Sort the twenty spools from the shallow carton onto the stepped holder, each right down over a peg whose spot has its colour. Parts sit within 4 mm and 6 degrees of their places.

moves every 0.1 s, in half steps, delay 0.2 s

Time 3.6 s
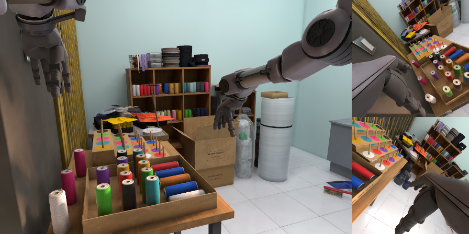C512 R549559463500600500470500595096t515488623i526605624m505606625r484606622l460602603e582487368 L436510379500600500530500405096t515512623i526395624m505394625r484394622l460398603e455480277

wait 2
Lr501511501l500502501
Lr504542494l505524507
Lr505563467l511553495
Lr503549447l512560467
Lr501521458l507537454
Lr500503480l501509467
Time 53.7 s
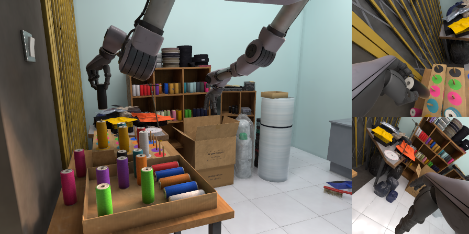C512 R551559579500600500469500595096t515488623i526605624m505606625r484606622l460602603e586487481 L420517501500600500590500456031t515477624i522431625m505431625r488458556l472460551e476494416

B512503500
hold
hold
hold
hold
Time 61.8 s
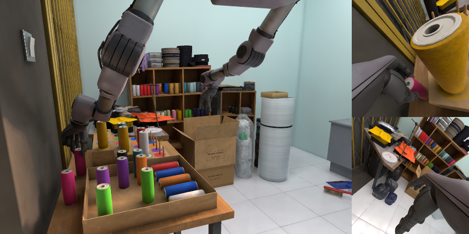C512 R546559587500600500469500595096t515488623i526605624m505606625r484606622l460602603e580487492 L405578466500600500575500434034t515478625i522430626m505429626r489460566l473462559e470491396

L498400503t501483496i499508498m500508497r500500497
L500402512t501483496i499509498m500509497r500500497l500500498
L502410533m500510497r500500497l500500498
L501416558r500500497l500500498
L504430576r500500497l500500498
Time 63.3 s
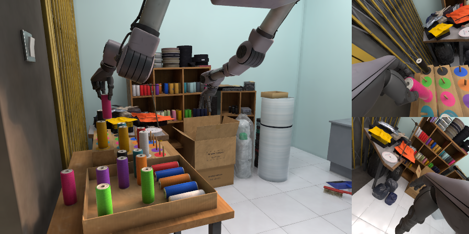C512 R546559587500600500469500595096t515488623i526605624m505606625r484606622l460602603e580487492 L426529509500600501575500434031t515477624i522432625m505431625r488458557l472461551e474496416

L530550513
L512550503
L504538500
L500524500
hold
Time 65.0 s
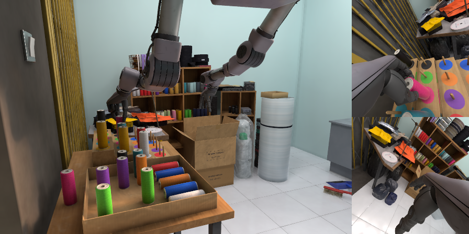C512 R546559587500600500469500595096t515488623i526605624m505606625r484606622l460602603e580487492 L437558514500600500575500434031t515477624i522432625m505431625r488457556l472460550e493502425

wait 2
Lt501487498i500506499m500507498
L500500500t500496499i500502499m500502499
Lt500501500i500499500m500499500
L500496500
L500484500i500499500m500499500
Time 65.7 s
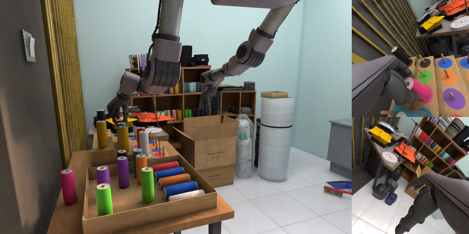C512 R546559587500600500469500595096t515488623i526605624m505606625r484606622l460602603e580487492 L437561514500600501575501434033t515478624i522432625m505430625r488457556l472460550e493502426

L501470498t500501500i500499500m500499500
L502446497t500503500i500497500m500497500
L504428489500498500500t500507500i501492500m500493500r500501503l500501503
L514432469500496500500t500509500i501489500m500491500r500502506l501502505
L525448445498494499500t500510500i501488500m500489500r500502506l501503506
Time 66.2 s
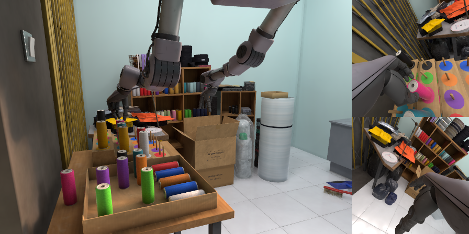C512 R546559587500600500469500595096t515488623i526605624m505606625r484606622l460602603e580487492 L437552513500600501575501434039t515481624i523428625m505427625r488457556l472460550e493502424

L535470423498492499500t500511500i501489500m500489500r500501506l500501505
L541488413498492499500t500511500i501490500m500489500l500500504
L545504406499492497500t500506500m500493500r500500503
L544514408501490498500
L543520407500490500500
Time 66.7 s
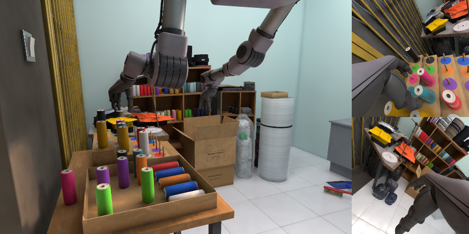C512 R546559587500600500469500595096t515488623i526605624m505606625r484606622l460602603e580487492 L446542495500600501579501439072t515497624i524411625m505410625r489460565l473462558e498501407

L543522409498492499500i500499500
L543522409498492499500
L543524407500490500500
L542526411500490500500
L542532411498490499500
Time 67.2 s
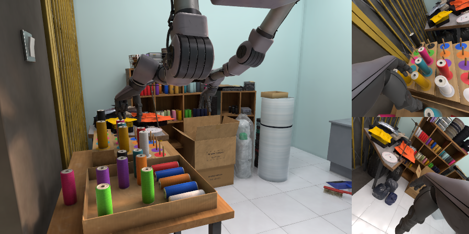C512 R546559587500600500469500595096t515488623i526605624m505606625r484606622l460602603e580487492 L459548467500600501585501447075t515498624i525408625m505408625r489460566l473462559e514492379

L539542416498492499500
L534554425500492500500
L524564447500492500500
L514570471
L506560490500498500500
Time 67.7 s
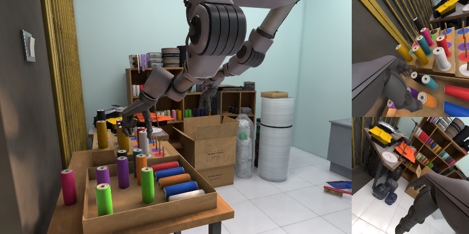C512 R546559587500600500469500595096t515488623i526605624m505606625r484606622l460602603e580487492 L469559447500600500589500454075t515498624i525408625m505408625r489460566l473462559e523482368

L502540497
L500522500
hold
hold
hold
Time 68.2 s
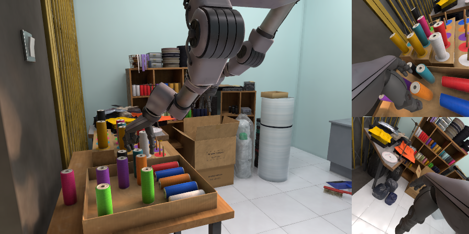C512 R546559587500600500469500595096t515488623i526605624m505606625r484606622l460602603e580487492 L470570445500600500589500455075t515498624i525408625m505408625r489460566l473462559e523484369

L501520498t500496500i500503500m500503500
L501540498t500492500i499507500m500507500
L499540502t500490500i499510500m500510500
L499532502t500489500i499511500m500511500
L500518500t500489500i499511500m500511500
L501508498t500490500i499510500m500511500
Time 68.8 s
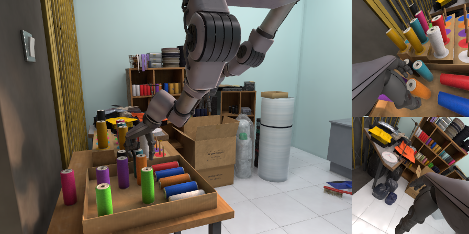C512 R546559587500600500469500595096t515488623i526605624m505606625r484606622l460602603e580487492 L470578445500600500589500455058t515489624i524417625m505416625r489460566l473462559e521486372

Lt500491500i499510500m500511500
L500496500t500492500i499505500m500505500
L500482500t500502500i500505500m500501500
L500462500t501496499i500502499m500503498
L500434500500502500500t501489497i500505498m500507497r500500497l500500498
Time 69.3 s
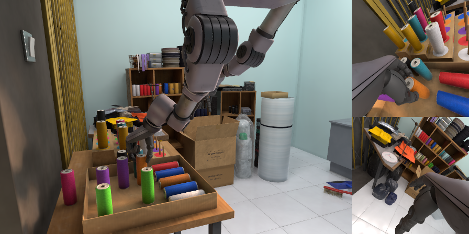C512 R546559587500600500469500595096t515488623i526605624m505606625r484606622l460602603e580487492 L470579445500600500589500455034t515478625i523430626m505429626r489460566l473462559e521486372

L500408500500506500500t502484496i500505498m500507497
L499394502500508500500t501484496i500507499m500507498r500500497l500500497
L499392506500512500500r500500497
L496406528500514500500t501485497i499508499m500509498l500500498
L489418551500514500500r500500497l500500498
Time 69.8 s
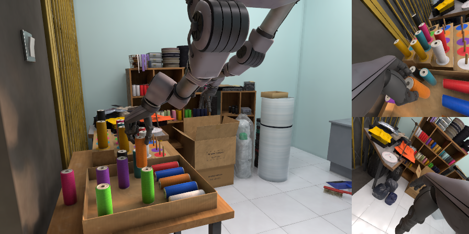C512 R546559587500600500469500595096t515488623i526605624m505606625r484606622l460602603e580487492 L470559445500600500588500452032t515477624i522431625m505430625r489460563l473462557e524480365

L485436577500512500500i499508498r500499497l500500498
L484452592500514500500
L481468605500514500500t501484496r500499498l500499498
L478480605499514502500
L478486605500514500500r500499498l500499498
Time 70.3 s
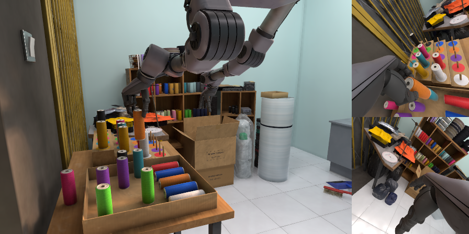C512 R546559587500600500469500595096t515488623i526605624m505606625r484606622l460602603e580487492 L467539461500600501581500441031t515478624i522432625m505431625r488459558l473462554e523487373

L478488610500514500500
L479490608500514500500
L480490606500516500500t502484496r500499500l500499499
L479492608500516500500
L479492608502514501500
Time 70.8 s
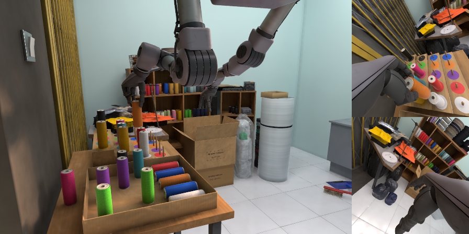C512 R546559587500600500469500595096t515488623i526605624m505606625r484606622l460602603e580487492 L461535490500600500572500430031t514477624i522431625m505431625r488458556l472461551e515500402

L480494611502514501500
L479498608502514501500
L480510602502512501500
L481526593500512500500
L488546569500510500500
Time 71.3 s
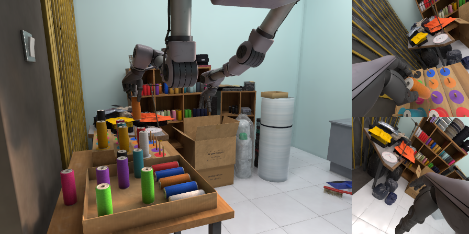C512 R546559587500600500469500595096t515488623i526605624m505606625r484606622l460602603e580487492 L455534520500600500561500421031t515477624i522431625m505431625r488457556l472460551e505503430

L492558537
L499558513502502501500
L501546503
L499526497
L499510497
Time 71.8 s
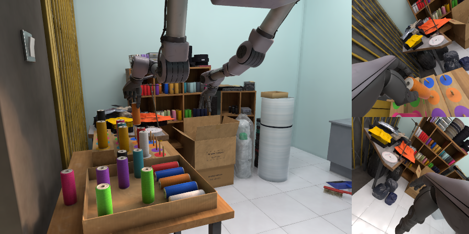C512 R546559587500600500469500595096t515488623i526605624m505606625r484606622l460602603e580487492 L452545536500600499555499417031t515477624i522431625m505431625r488457556l472460551e501500444

hold
hold
L502518501
L502536501501500503500
L503550499
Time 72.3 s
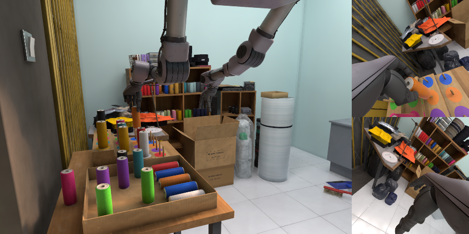C512 R546559587500600500469500595096t515488623i526605624m505606625r484606622l460602603e580487492 L451550536500600500555500417031t515477624i522431625m505431625r488457556l472460551e501500443

L503560499
L500558500
L500552500
L500538500
L500526500
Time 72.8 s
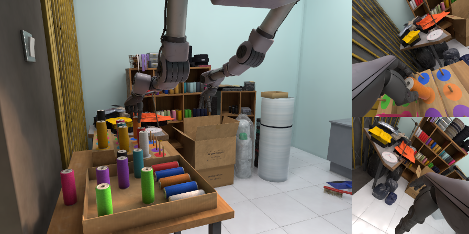C512 R546559587500600500469500595096t515488623i526605624m505606625r484606622l460602603e580487492 L452564536499600500555501417031t515477624i522431625m505431625r488457556l472460551e501500444

L500514500
hold
L501502498
hold
Lt501488498i500506499m500506498
Lt500496499i500502499m500502499
L500500500t500501500i500499500m500499500
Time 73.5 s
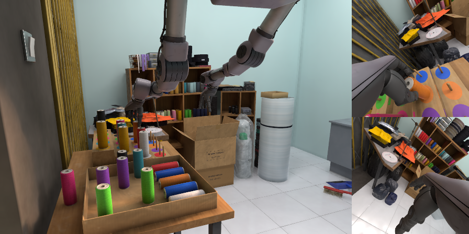C512 R546559587500600500469500595096t515488623i526605624m505606625r484606622l460602603e580487492 L452568536499600500555501417031t515477624i522431625m505431625r488457556l472460551e500499446

hold
L500496500i500499500m500499500
L500484500t500501500i500499500m500499500
L501468498t500503500i500497500m500497500
L501448487t500507500i501492500m500493500r500501503l500501502
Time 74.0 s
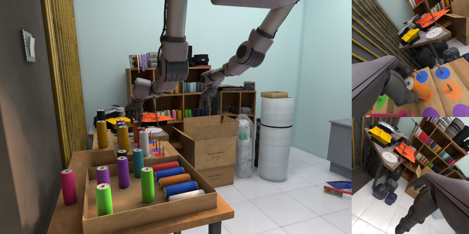C512 R546559587500600500469500595096t515488623i526605624m505606625r484606622l460602603e580487492 L452568536499600500555501417035t514479624i523430625m505429626r488457556l472460551e500499446

L499434469500496500500t501509500i501490500m500490500r500501505l500501504
L496436442500492500500t501511500i501489500m500489500r500501505l500501505
L496450419498490499500t500511500i501489500m500489500r500501505l500501505
L498466400498488499500t500511500i501489500m500490500r500501504l500501504
L497478394498486499500t500506500r500502504l500501503
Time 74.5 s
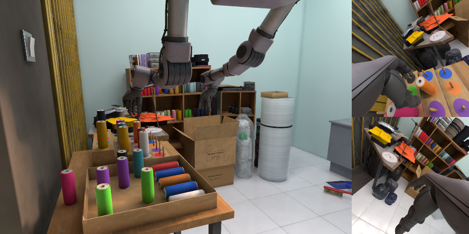C512 R546559587500600500469500595096t515488623i526605624m505606625r484606622l460602603e580487492 L451551524499600500559501419062t515492624i524415625m505415626r488458562l473461556e503502432

L496488391498486499500
L496494391500486500500l500500501
L497498390500486500500
L495498393498486499500
L496500391499486497500
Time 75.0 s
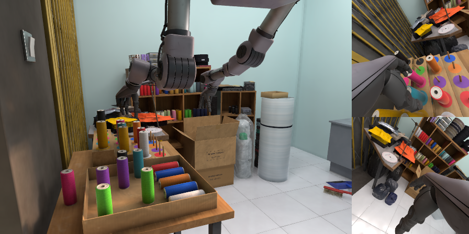C512 R546559587500600500469500595096t515488623i526605624m505606625r484606622l460602603e580487492 L451548498499600500568501427075t515498624i525408625m505408626r489460566l473462559e503502409

L495502393501486498500
L496508391500486500500
L496518399498486499500
L497536417498488499500
L498554436500490500500
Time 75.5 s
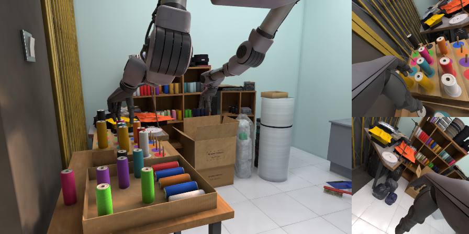C512 R546559587500600500469500595096t515488623i526605624m505606625r484606622l460602603e580487492 L450549466500600500578500438075t515498624i525408625m505408626r489460566l473462559e498489375

L499572465500490500500
L500582488500492500500
L502568501
L502548501
L500522500
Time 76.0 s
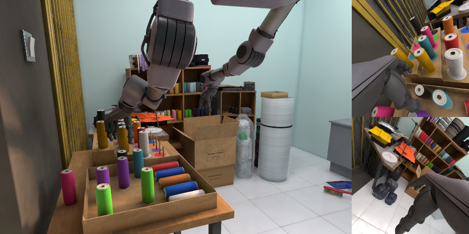C512 R546559587500600500469500595096t515488623i526605624m505606625r484606622l460602603e580487492 L450567457500600500583500444075t515498624i525408625m505408626r489460566l473462559e501489374

hold
L500500500
hold
L500504500t500497500i500502500m500502500
L500520500t500493500i500505500m500505500
L500536500t500490500i499508500m500508500
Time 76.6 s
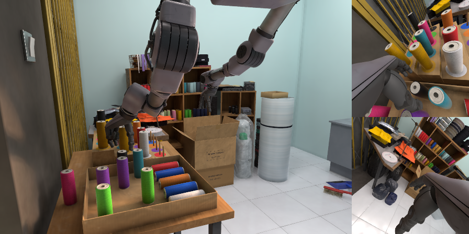C512 R546559587500600500469500595096t515488623i526605624m505606625r484606622l460602603e580487492 L450570457500600500583500444075t515498624i525408625m505408626r489460566l473462559e502490375

L502540501t500489500i499510500m500510500
L500532500t500489500i499511500m500511500
L500518500t500489500i499511500m500511500
L500508500t500490500i499511500m500511500
Lt500491500m500506500
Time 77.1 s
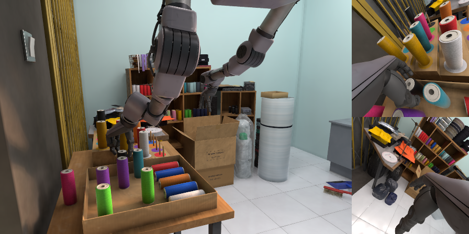C512 R546559587500600500469500595096t515488623i526605624m505606625r484606622l460602603e580487492 L450578457500600500583500444050t515485624i523420625m505420626r489460566l473462559e503492379

L501496498t500498500i500505500m500506500
L501484498i500501500m500503499
L500466500t501492498i500504499m500506498r500499498l500500499
L497436501t501484496i500506498m500507497r500500497l500500497
L498412499t501483496i499507498m500508497r500500497
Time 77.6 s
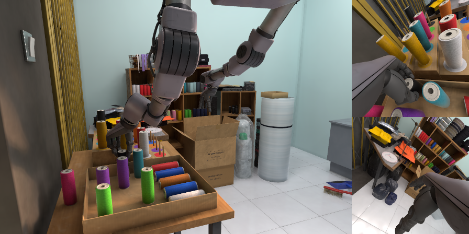C512 R546559587500600500469500595096t515488623i526605624m505606625r484606622l460602603e580487492 L450578457500600500583500444034t515479625i522430626m505430626r489460566l473462559e503492379

L498398499t501483496i499509498m500510497r500500497l500500498
L500394500r500500497l500500498
L499392502r500500497l500500498
L499396502r500500497l500500498
L497402512
